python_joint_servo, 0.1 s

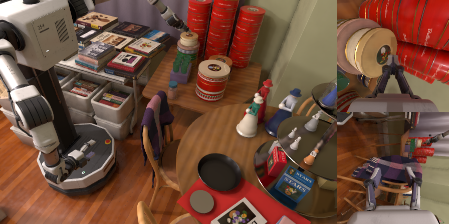R joints 78 25 80 -112 76 87, 420 -239 759, 4 95 -31, 1 31 95, 60. L joints 115 58 64 44 25 -145, 545 863 964, 38 73 -57, 27 51 82, 0. Torso joints 729. Camera 999 -761 1671, -25 69 -68, 93 37 4
right.servo_j([1.360, 0.444, 1.393, -1.950, 1.333, 1.512])
right.gripper.move(0.060)
left.servo_j([2.005, 1.005, 1.122, 0.766, 0.445, -2.522])
left.gripper.move(0.000)
torso.move(0.729)

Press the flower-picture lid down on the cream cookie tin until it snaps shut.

right.servo_j([1.359, 0.444, 1.392, -1.950, 1.334, 1.512])
left.servo_j([1.980, 0.995, 1.092, 0.783, 0.424, -2.520])
